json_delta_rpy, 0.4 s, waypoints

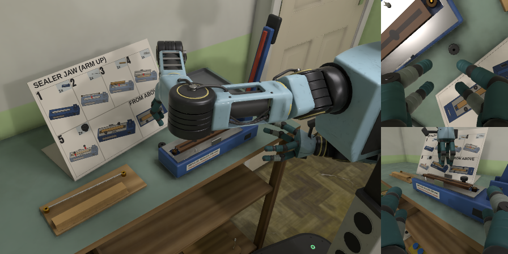R 206 196 93, 56 83 -2, 83 -56 1, 112, tips 19 -66 131, 19 66 131, -19 66 131, -19 -66 131. L 380 448 112, 1 0 -100, 37 93 1, 32, tips 19 24 131, 19 -24 131, -19 -24 131, -19 24 131. Base. Camera -430 750 757, 71 -33 -62, -39 -92 4

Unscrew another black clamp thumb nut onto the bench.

{"right": {"position": {"x": -0.1, "y": -0.1, "z": 0.0}, "rotation": {"roll": 0.0, "pitch": -0.1, "yaw": 0.0}, "thumb": {"thumb_x": 0.0, "thumb_y": 0.1, "thumb_z": 0.0}, "index": {"index_x": 0.0, "index_y": -0.1, "index_z": 0.0}, "middle": {"middle_x": 0.0, "middle_y": -0.1, "middle_z": 0.0}, "ring": {"ring_x": 0.0, "ring_y": 0.1, "ring_z": 0.1}}, "left": {"position": {"x": -4.9, "y": -24.4, "z": 6.2}, "rotation": {"roll": -0.3, "pitch": 0.3, "yaw": -34.2}, "grip": 0.29, "thumb": {"thumb_x": 0.0, "thumb_y": -0.1, "thumb_z": 0.0}, "index": {"index_x": 0.0, "index_y": -0.1, "index_z": -0.1}, "middle": {"middle_x": 0.0, "middle_y": 0.0, "middle_z": -0.2}, "ring": {"ring_x": 0.0, "ring_y": 0.3, "ring_z": 0.1}}, "base": {"forward": -0.1, "left": 0.0, "turn_left": 0.0}}
